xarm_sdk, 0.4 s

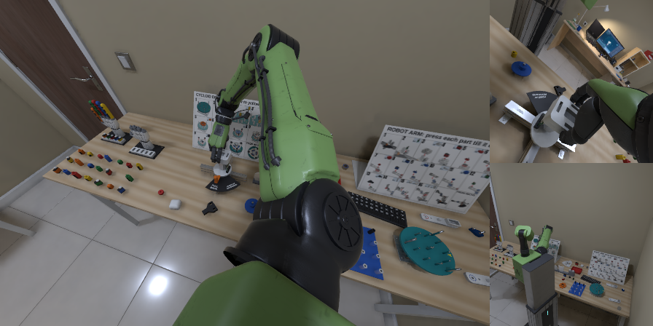R 435 -414 155, 14 5 -99, -26 97 1, 53, tips 15 12 124, 24 80 126, 7 80 125, -10 44 56. Base. Head -58 50. Camera 91 -66 669, 34 -54 -77, -85 -53 0
arm.set_servo_cartesian([435.1, -414.3, 155.2, 179.5, 8.6, -165.1])
arm.set_gripper_position(474)
arm.move_thumb(15.1, 11.9, 124.2)
arm.move_index(23.9, 80.4, 125.6)
arm.move_middle(6.5, 80.5, 125.2)
arm.move_ring(-10.1, 43.5, 55.9)
base.move(0.0, 0.0, 0.0)
head.move(-57.9, 50.0)

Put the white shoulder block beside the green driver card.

arm.set_servo_cartesian([435.0, -414.1, 138.0, 179.6, 8.6, -165.1])
arm.set_gripper_position(344)
arm.move_thumb(15.8, 24.8, 122.7)
arm.move_index(22.7, 73.9, 125.4)
arm.move_middle(6.5, 75.1, 124.3)
arm.move_ring(-10.1, 43.6, 55.9)
